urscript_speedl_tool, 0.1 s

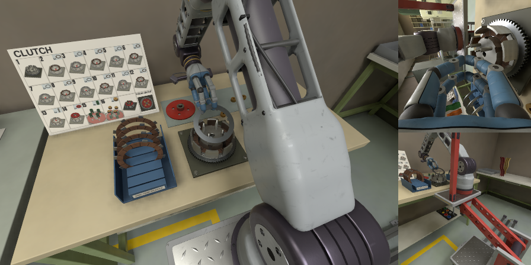R 29 364 424, 31 40 -86, -12 92 38, 0, tips 18 -4 145, 18 6 145, -18 6 145, -18 -5 145. Base. Head -19 49. Camera 1373, 0 76 65, 100 0 0

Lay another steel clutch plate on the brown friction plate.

speedl(in_tool([0.006, 0.037, 0.012, 0.10, 0.00, -0.09]), a=5)
rq_move(255)
set_thumb([0.000, 0.000, 0.000])
set_index([0.000, 0.000, 0.000])
set_middle([0.000, 0.000, 0.000])
set_ring([0.000, 0.000, 0.000])
set_base([0.000, 0.000, 0.00])
set_head([0.00, 0.00])
